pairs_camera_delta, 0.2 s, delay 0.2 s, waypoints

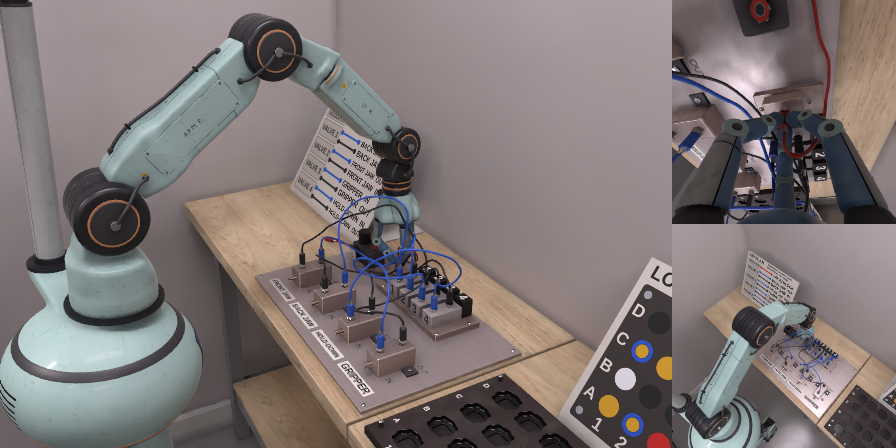R 131 73 1412, 4 93 36, 97 5 -24, 6, tips 0 -9 146, 9 6 147, -10 7 147. Camera 755, -2 -90 -44

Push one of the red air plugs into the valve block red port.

position x=-1 y=-4 z=-2 rotation rx=-0.4 ry=+0.1 rz=+0.0 grip=+22 thumb thumb_x=+0 thumb_y=+25 thumb_z=-16 index index_x=-31 index_y=-18 index_z=-26 middle middle_x=+32 middle_y=-20 middle_z=-27
